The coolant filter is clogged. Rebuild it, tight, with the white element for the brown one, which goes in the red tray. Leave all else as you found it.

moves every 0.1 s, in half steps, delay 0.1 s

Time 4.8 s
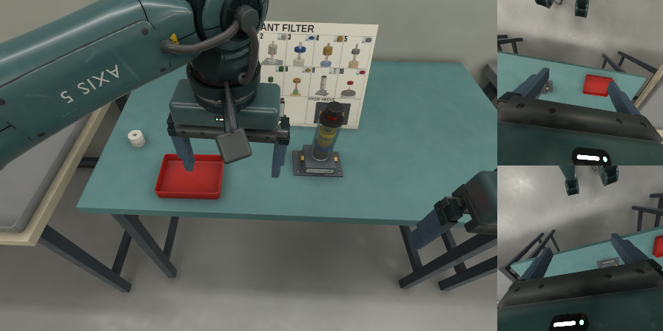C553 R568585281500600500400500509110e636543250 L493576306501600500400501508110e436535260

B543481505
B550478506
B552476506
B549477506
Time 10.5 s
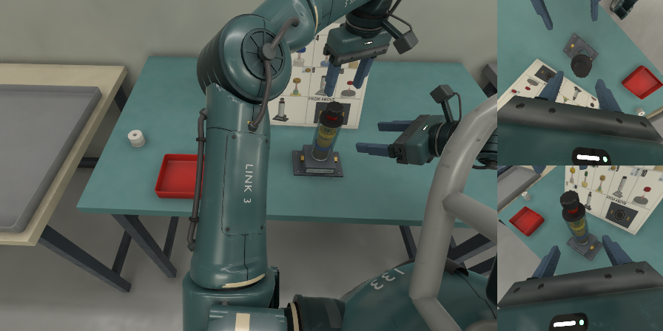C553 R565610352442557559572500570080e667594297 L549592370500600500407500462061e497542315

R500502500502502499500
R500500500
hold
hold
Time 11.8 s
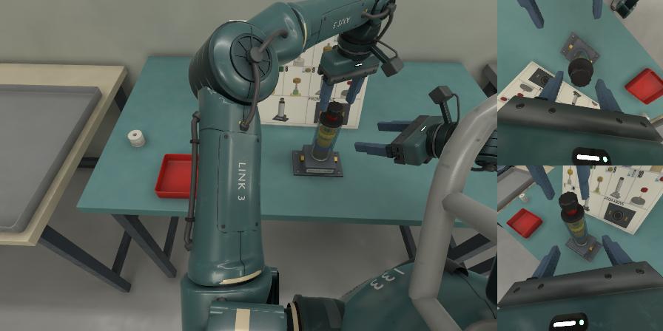C553 R564610352444557560573500568080e666594298 L548604370500600500407500462061e494545317

L500516500
L500508500
hold
hold
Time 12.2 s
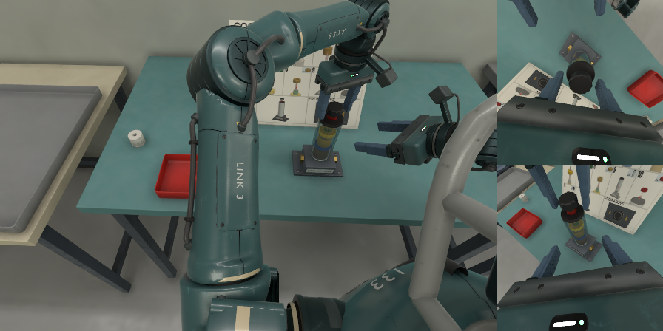C553 R564610352444557560573500568080e666594298 L548608370500600500407500462061e493546318

L500500500500500500468
hold
hold
hold
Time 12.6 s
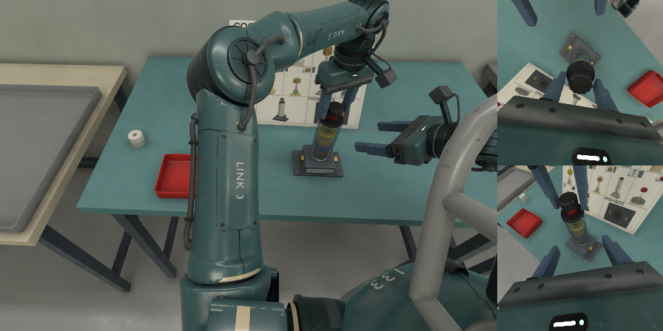C553 R564610352444557560573500568080e666594297 L548608370500600500407500462048e493547318

hold
hold
hold
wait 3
L500500500500468500500e507490493
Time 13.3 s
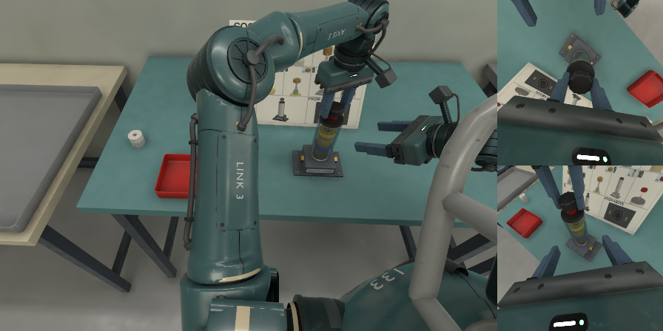C553 R564610352444557560573500568080e666594298 L547608370500600500407500462039e493547318

L500500500500434500500
L502500499500410500500e503496498
L502500499500396500500e499504503
L503500501500390500500
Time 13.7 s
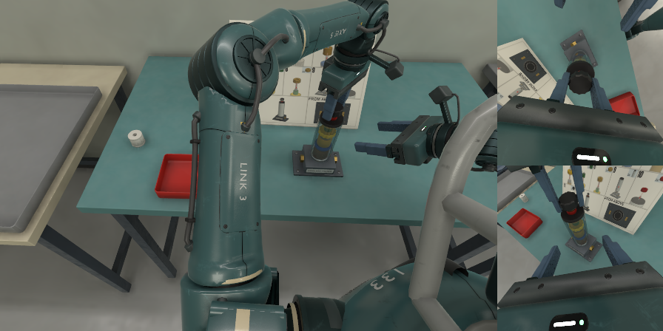C553 R564610352444557560573500568080e666594298 L547608370500600500438500421039e494545317

L503500501500388500500e503500501
L503500501500388500500
L503500501500388500500e499504503
L502500503498388501500
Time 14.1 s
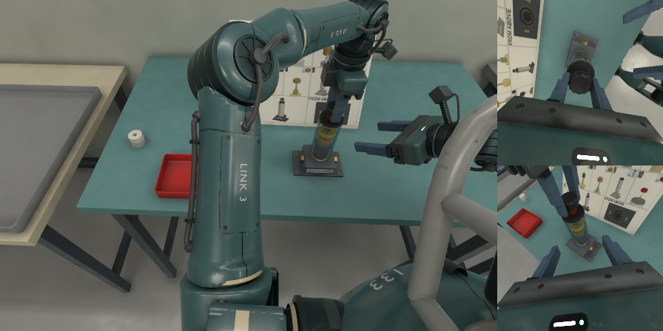C553 R564610352444557560573500568080e666594298 L547608370500600500517500401039e495544317

L502500503500388500500e500504504
L502500503500388500500
L502500503500390500500e501500502
L503500505500390500500e499504503
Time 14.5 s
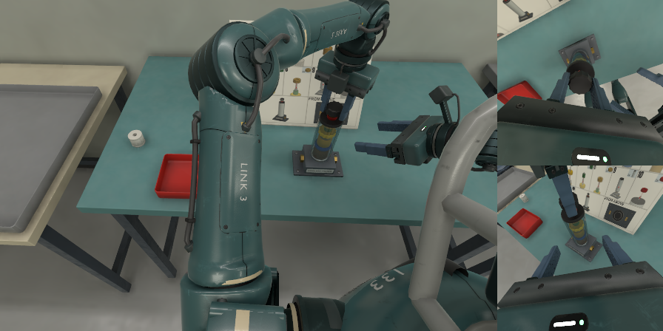C553 R564610352444557560573500568080e666594298 L547608369500600500584500446039e495545317

L501500506500388500500
L500500504500388500500e502502499
L499500506501388502500e498504501
L499500506501388502500e498504504
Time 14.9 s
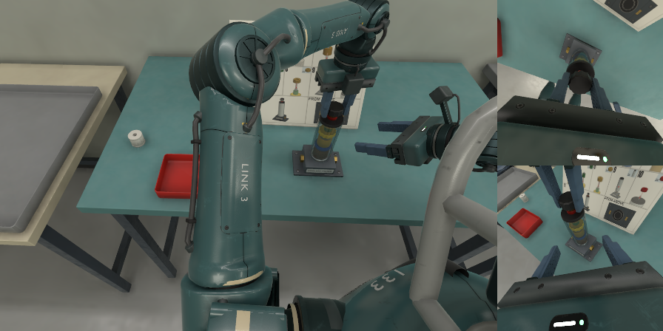C553 R565610352444557560573500568080e666594297 L548608369500600499597500526039e495545317

L499500506501388502500
L499500506501388502500e503502501
L498500504499388503500
L498500504498388501500e501502502
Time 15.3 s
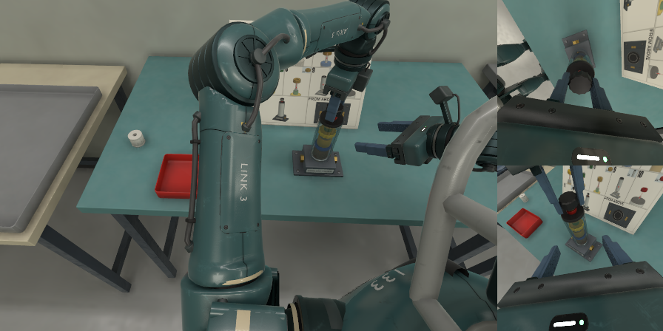C553 R565610352444556560573500568080e666594297 L548608370501600500554500584039e494545317

L498500504498390501500
L497500502498402501500
L497500502498422501500
L497500502498454501500
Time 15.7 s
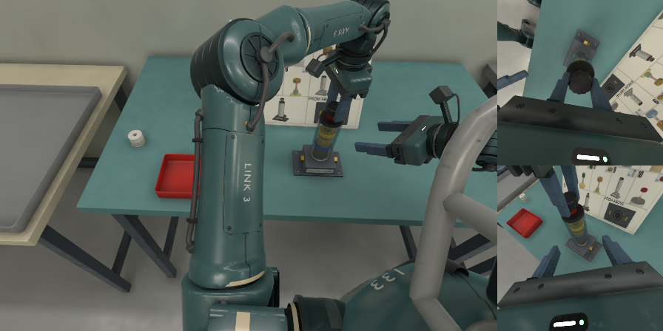C553 R565610352444556560573500568080e666594298 L548608370501600501471500596039e495543316

hold
hold
hold
L497500502498532501511
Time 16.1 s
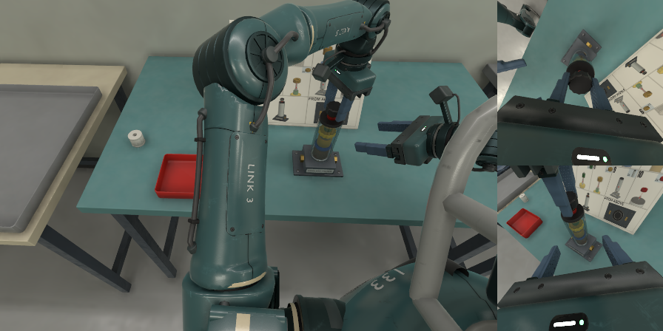C553 R565610352444556560573500568080e666594298 L548608370501600501459500591039e496543315

L497500502498566501500
L498500501498592501500
L499500498500606500500
L499500498500610500500
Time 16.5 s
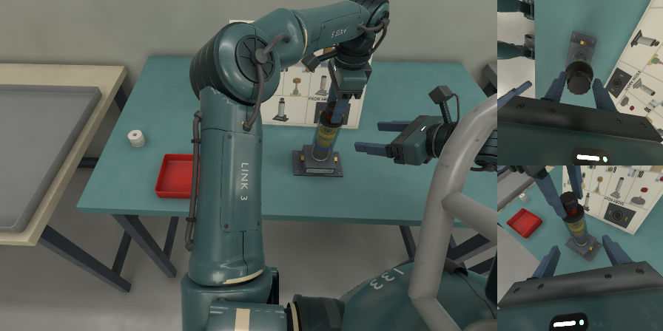C553 R564610352444557560573500568080e666594298 L548608370500600500510500600050e495545317

L500500500500610500500
L501500502500612500500
L500500500500612500500
L500500500500612500500e493514507
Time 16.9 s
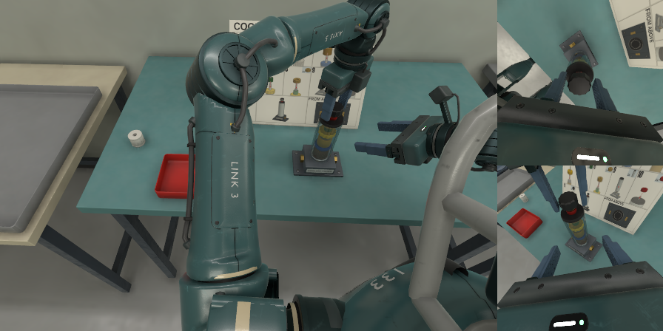C553 R564610352444557560573500568080e666594298 L548608370500600500581500559050e492549320

L500500500500612500500
L500500500499610498500
L500500500499610498500
L500500500502612499500
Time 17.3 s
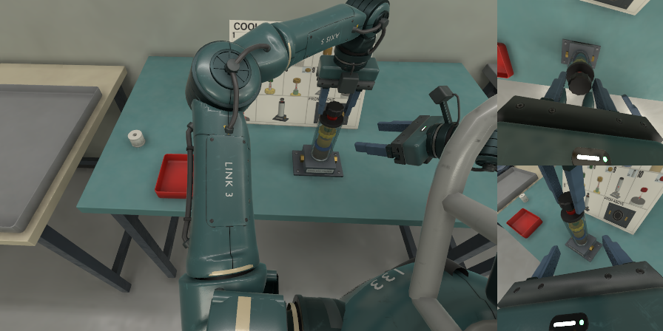C553 R565610352444557560573500568080e666594297 L547608370500600499598500481050e490553322

L500500500502612499500
L500500500500612500500e498510504
L501500502500610500500
L500500500500610500500
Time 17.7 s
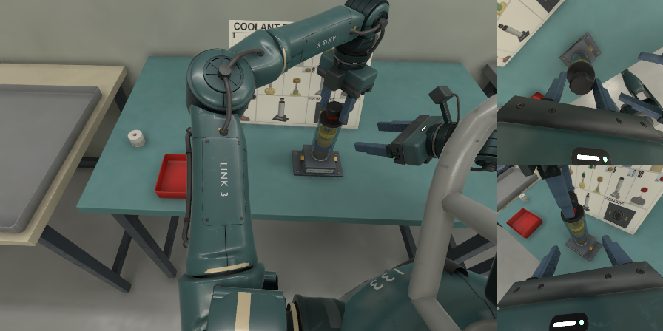C553 R564610352444557560573500568080e666594298 L548608370500600500551500414050e489556323

L500500500500612500500
L500500500502612499500
L500500500500612500500
L500500500500612500500
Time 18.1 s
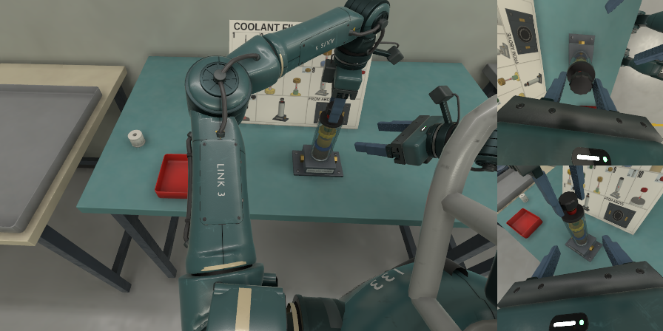C553 R564610352444557560573500568080e666594298 L548608370500600500470500404050e488560325

L500500500500610500500e499506503
L500500500500610500500
L500498500500612500500
L500500500500612500500
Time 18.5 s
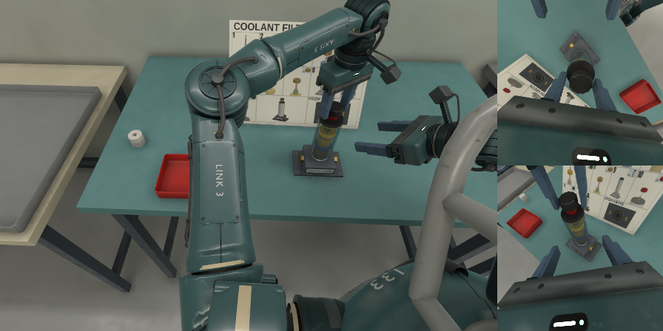C553 R564610352444556560573500568080e666594298 L548608370500600500409500458050e488562326

L498502501500608500500
L500500500500596500500
L500500500500574500478
L500500500500514500500
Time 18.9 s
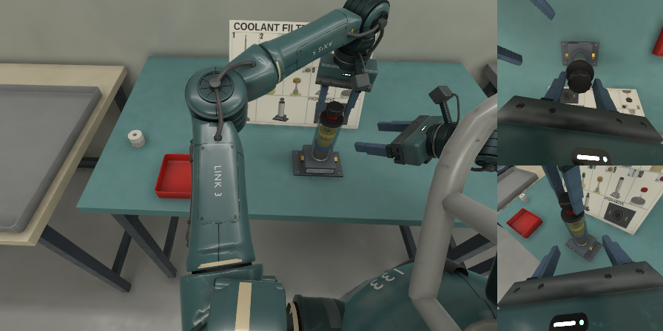C553 R564610352444557560573500568080e666594298 L548608370500600500405500531050e488565326

L500500500500452500500e500490496
L498500501500414500500
L498500501500396500500
L498500501500388500500
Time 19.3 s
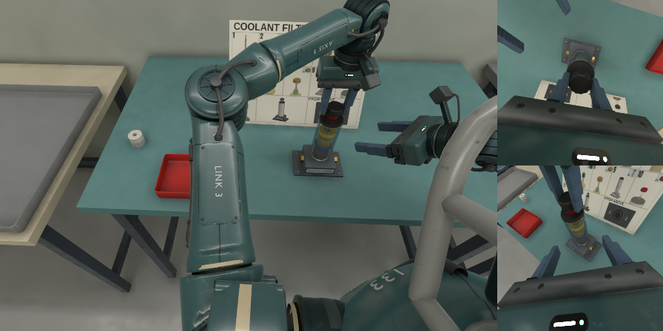C553 R565610352444557560573500568080e666594298 L548608370500600500400500494038e488564326

L500500500500388500500
L500500500498388501500
L501500502498388501500e506484494
L501500502498388501500
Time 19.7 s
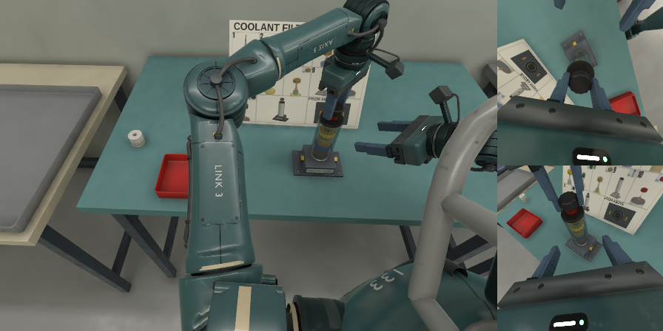C553 R564610352444557560573500568080e666594298 L547608370501600500438500422038e487562325

L501500502498388501500
L501500502498388501500
L501500502498388501500
L502500503498388501500
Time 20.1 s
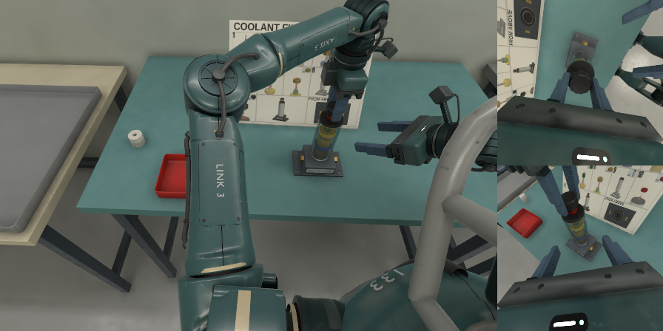C553 R564610352444556560573500568080e666594298 L547608370500600500517500401038e488559324

L502500503498388501500e509482492
L502500503499388498500
R501502502 L502500503499388498500
L500500504499388498500
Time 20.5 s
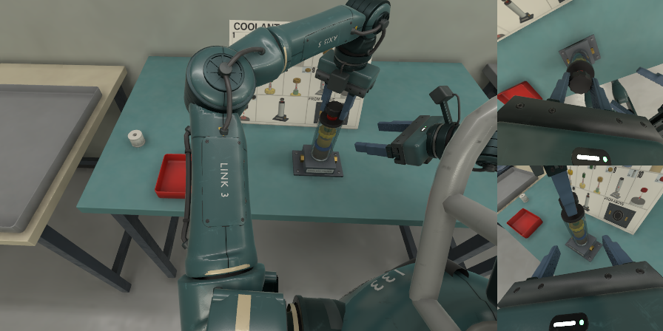C553 R564610352444556560573500568080e666594298 L547608369500600500584500446038e489555323

L500500504500388500500
L500502504500388500500e511482491
L500502504500388500500
L499502506500388500500
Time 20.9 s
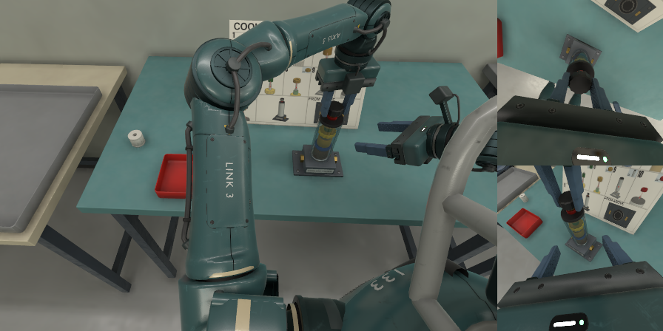C553 R565610352444556560573500568080e666594297 L548608369500600500596500526038e490552321

L499502506500388500500
L499502506500388500500
L498502504500388500500e513478487
L498502504500388500500
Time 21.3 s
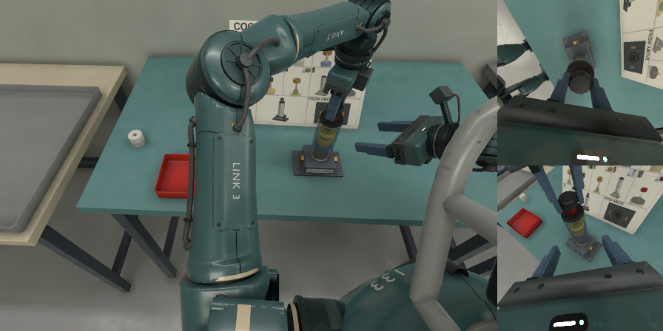C553 R565610352444556560573500568080e666594297 L548608370500600500545500589038e492548319

L498502504498390501500
L498502504498402501500
L497502502498422501500
L497502502498454501500
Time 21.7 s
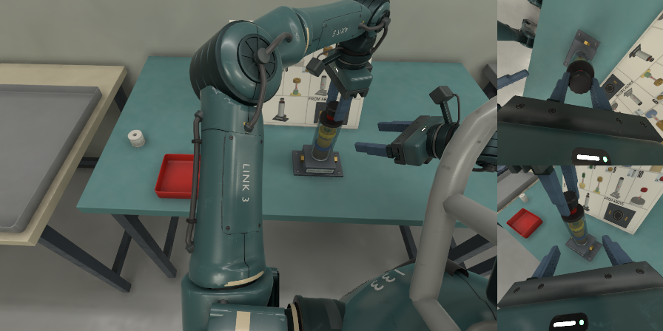C553 R565610352444556560573500568080e666594297 L548608370501600500471500596038e495544316

hold
hold
hold
L498502501498532501511
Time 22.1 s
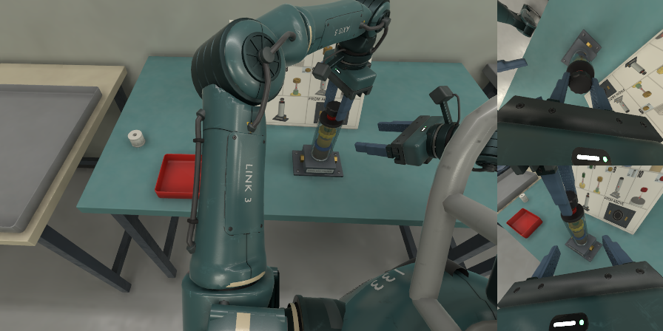C553 R565610352444556560573500568080e666594297 L548608370501600500459500591038e496543316

L498502501498568501500
L498502501500592500500
L500500500500606500500
L502500499500612500500
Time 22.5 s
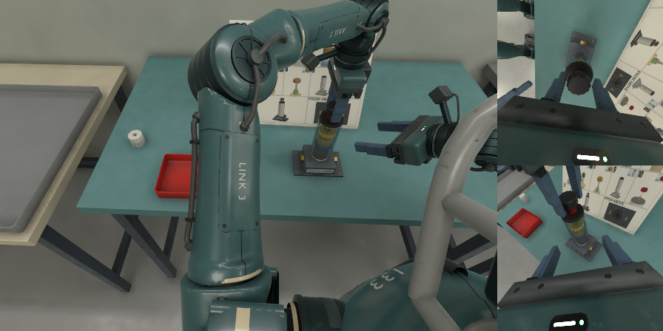C553 R564610353444557560573500568080e666594298 L547608370500600500510500600049e494545317

L500500500500612500500e491514508
L499500498500610500500
L500500500500610500500
L500500500500612500500
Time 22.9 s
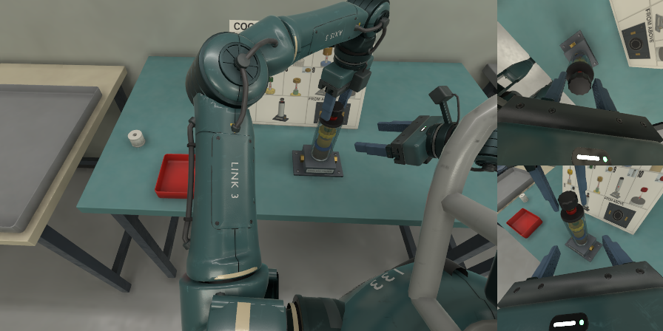C553 R565610352444557560573500568080e666594297 L547608370500600500580500560049e492549320

L500500500502612499500
L500500500501612497500
L500500500500612500500
L500500500500610500500e499510506
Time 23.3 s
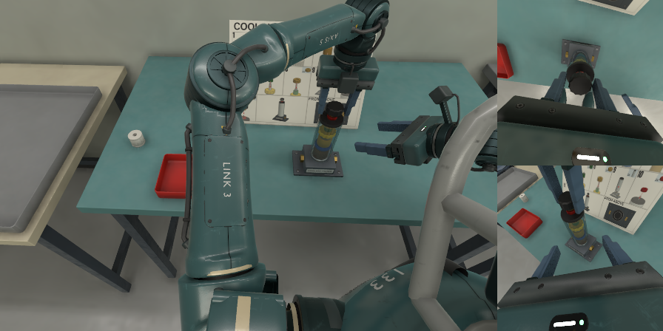C553 R565610352444557560573500568080e666594297 L547608370501600500598499480049e490553322

L500500500500610500500
L500500500500612500500
L500500500500612500500
L500500500502610499500
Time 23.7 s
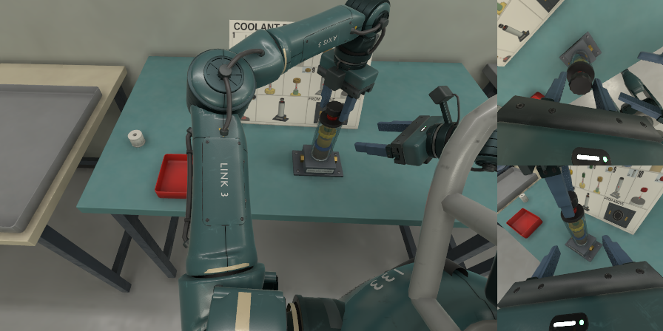C553 R565610352444557560573500568080e666594297 L548608370500600500551500414049e489556323

L500500500502612499500
L500500500500612500500
L500500500500612500500e500508504
L501500502500610500500
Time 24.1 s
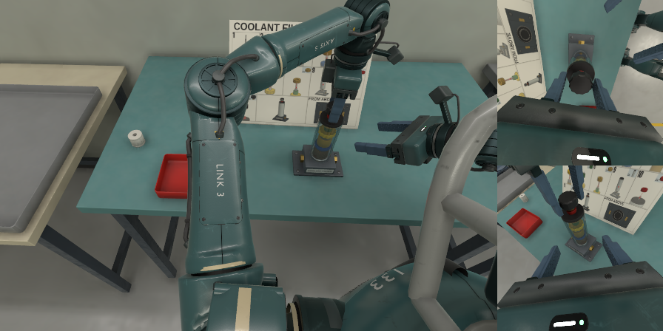C553 R565610352444557560573500568080e666594297 L548608370500600500470500405049e488560325

L500500500500610500500
L500500500500612500500
L500500500500612500500
L500500500500612500500
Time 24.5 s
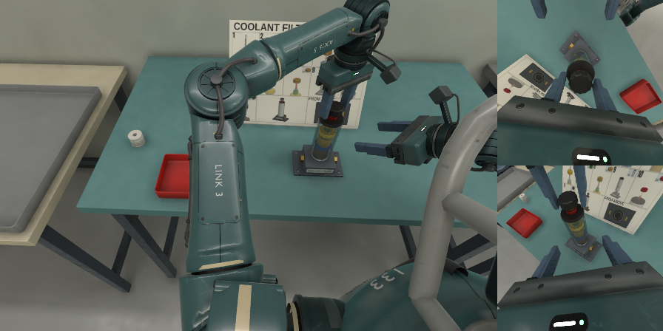C553 R565610352444557560573500568080e666594297 L548608370500600500409500458049e488562326

L500500500500608500500
L498500501500598500500e500502500
L500500500500574500478
L500500500500514500500
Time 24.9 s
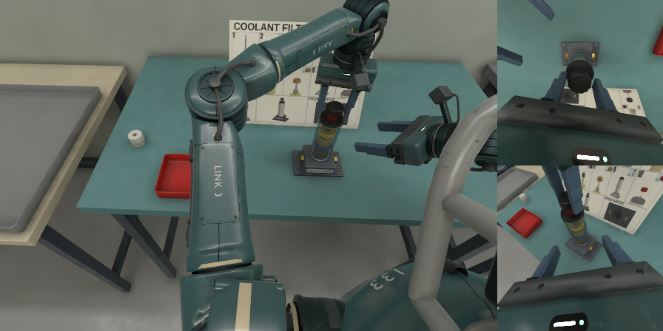C553 R565610352444557560573500568080e666594297 L547608370500600499405500532049e488564326

L500500500500454500500
L498500501500412500500
L498500501500394500500
L498500501500390500500
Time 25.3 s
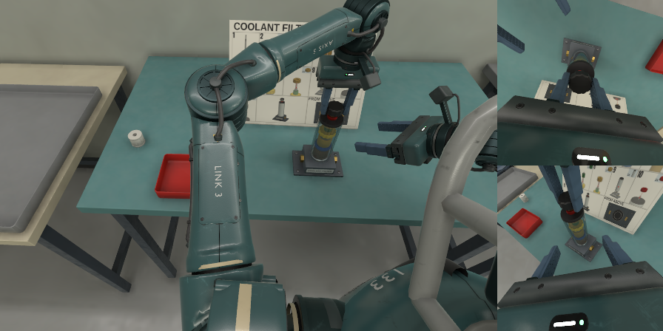C553 R565610352444557560573500568080e666594297 L548608370501600500400501494039e488564326

L498500501500388500500
L501500502498388501500
L501500502498388501500e506482494
L501500502498388501500
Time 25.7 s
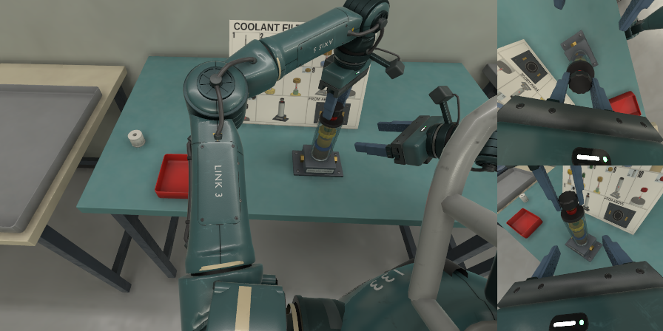C553 R564610352444556560573500568080e666594297 L547608370501600500437500422039e487562325

L501500502498388501500
L501500502498388501500
L501500502498388501500
L502502503498388501500
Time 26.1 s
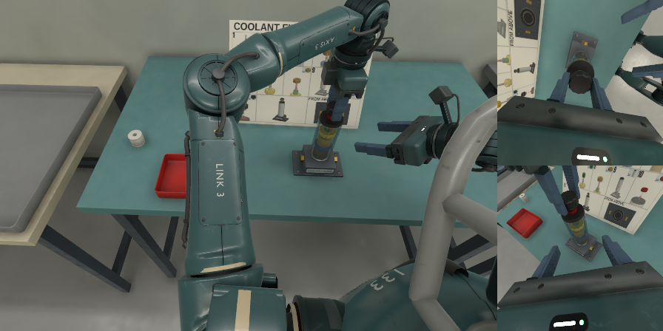C553 R564610352444557560573500568080e666594297 L547608370500600500516500401039e488558324

L502502503497388499500
L502502503499388498500e509480492
L500502504499390498500
L500502504500390500500
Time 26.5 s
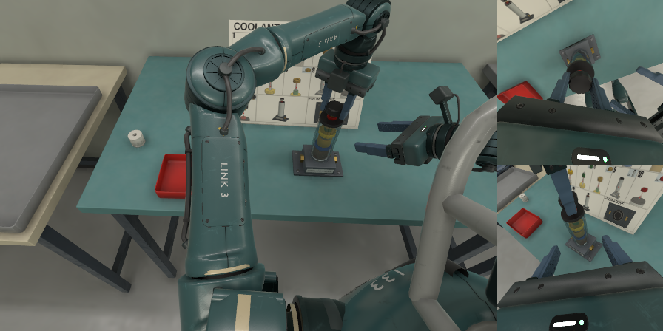C553 R565610352444556560573500568080e666594297 L547608369500600500584500446039e489555323

L500502504500388500500
L500502504500386500500
L500502504500388500500
L499502506500388500500
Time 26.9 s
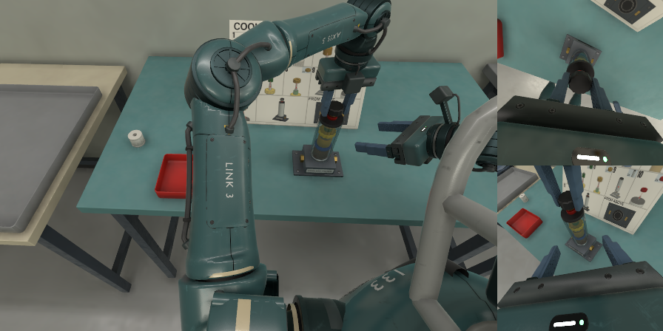C553 R565610352444556560573500568080e666594297 L548607369500600500597500526039e490552321

L499502506500388500500
L499502506500388500500e514480489
L498502504500388500500
L498502504500388500500
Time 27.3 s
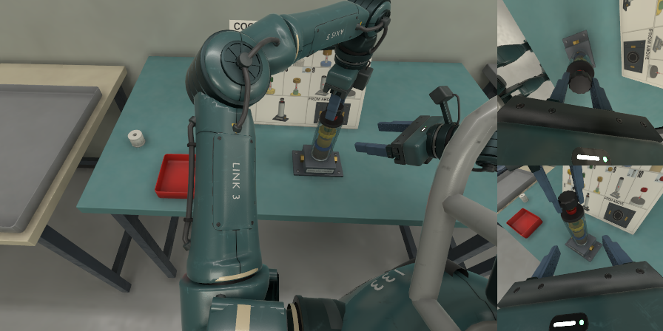C553 R565610352444556560573500568080e666594297 L548607370501600500546500589039e492548319

L498502504498390501500
L498502504498402501500
L497502502498420501500
L497502502498454501500
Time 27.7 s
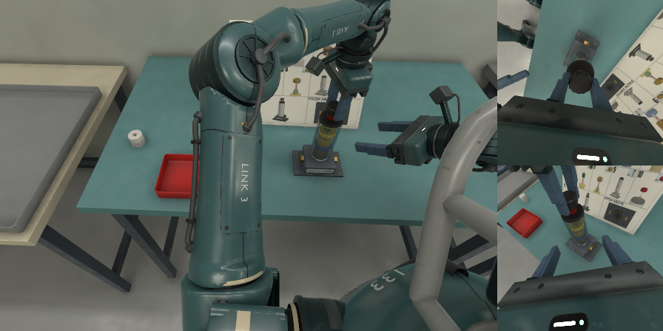C553 R565610352444556560573500568080e666594297 L548607370501600500472500596039e495545317

L498502501498484501500
hold
hold
L498502501498522501511
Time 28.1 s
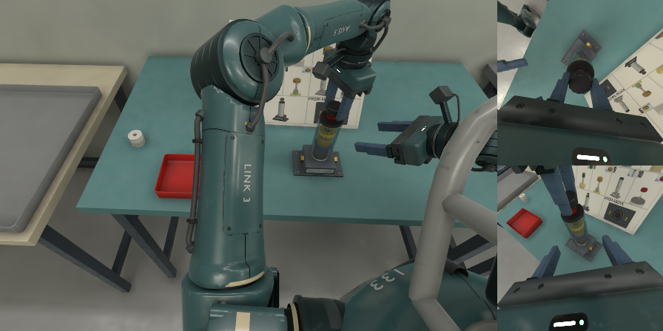C553 R565610352444556560573500568080e666594298 L548607370501600500459500591039e495544316

L498502501498546501500
L498502501500574500500
L500500500500596500500
L500500500500606500500
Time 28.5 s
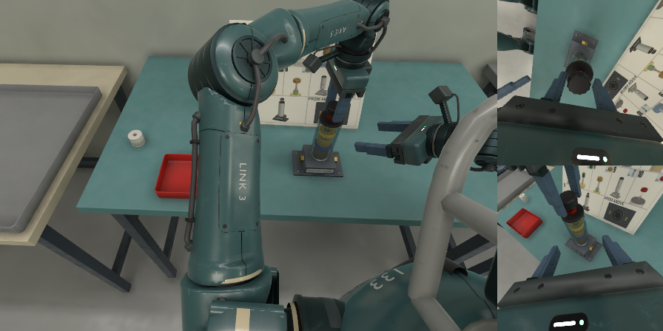C553 R564610353444557560573500568080e666594298 L547607370500600500499500600050e494545317

L500500500500606500500e491512508
L500502500500608500500
L502500499500608500500
L500500500500608500500
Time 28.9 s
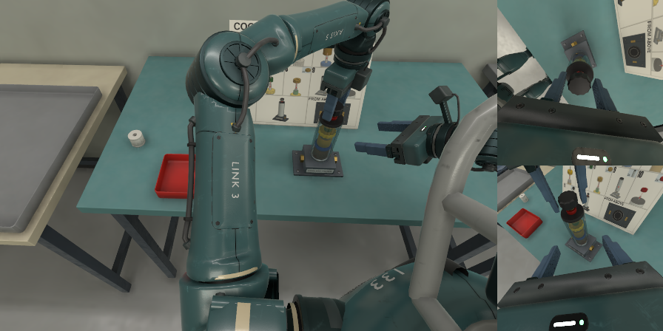C553 R565610352444556560573500568080e666594297 L548608370500600500571500570050e492549319

L500500500500606500500
L500500500500606500500
L500500500502608499500
L500500500501608497500e494510506
